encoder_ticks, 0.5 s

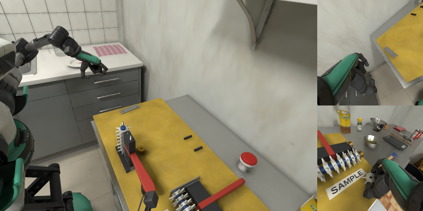R joints 130 116 -113 128 51 -72 83, 419 -494 53, 33 19 -93, 50 -87 0, 23, tips 17 21 107, 17 74 108, 7 44 74, -10 40 66, -21 39 59. L joints 127 74 -83 132 87 -90 57, 417 219 210, 0 0 -100, -100 0 0, 28, tips 16 -17 107, 16 -77 107, 6 -44 74, -10 -40 66, -22 -39 60. Torso joints 215. Base. Camera 299 -564 613, 42 69 -59, 87 -49 6
3522,3372,757,3505,2629,1226,2993,23,17,21,107,17,74,108,7,44,74,-10,40,66,-21,39,59,3491,2892,1102,3544,3034,1025,2698,28,16,-17,107,16,-77,107,6,-44,74,-10,-40,66,-22,-39,60,215,0,0,2048

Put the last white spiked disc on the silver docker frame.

3519,3373,753,3505,2625,1230,2996,20,17,21,106,17,67,108,7,43,73,-10,40,66,-21,39,60,3491,2891,1102,3544,3034,1025,2699,28,16,-18,107,16,-76,108,6,-44,74,-10,-40,65,-21,-39,60,215,0,0,2048
